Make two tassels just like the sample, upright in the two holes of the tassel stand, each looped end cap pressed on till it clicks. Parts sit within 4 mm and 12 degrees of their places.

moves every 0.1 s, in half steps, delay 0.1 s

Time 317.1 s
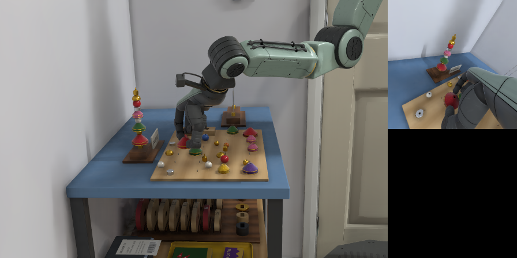C516 R492583496484598494464500593023t523527629i523584631m508554576r487551568e588529517

R534466585
R535464588
R535462589502502499500
R535462589
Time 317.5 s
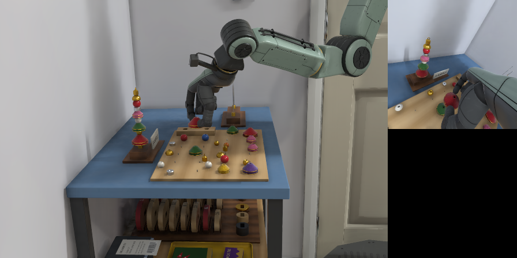C516 R499575514483598493464500593022t523527629i523584631m508554576r487551568e598537527

R536464592
R538464592500502500500
R538464592
R536464592
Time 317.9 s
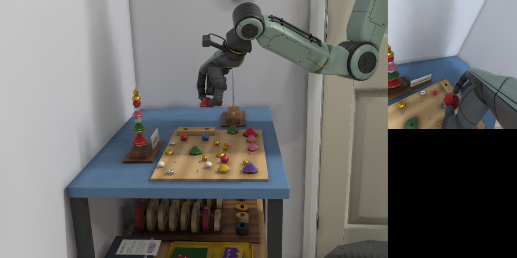C516 R507567534483598493465501594022t523527629i523584631m508554576r487551568e606541536

R535464589502502499500
R534464587
R534466587
R533466587502502500500
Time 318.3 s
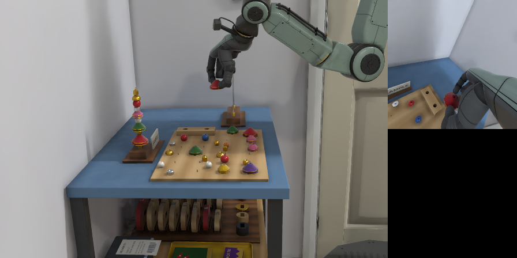C516 R515559554484598493465500594022t523527629i523583631m508554576r487551568e612543542

R535466589
R536468592
R536474594502502499500
R536480594
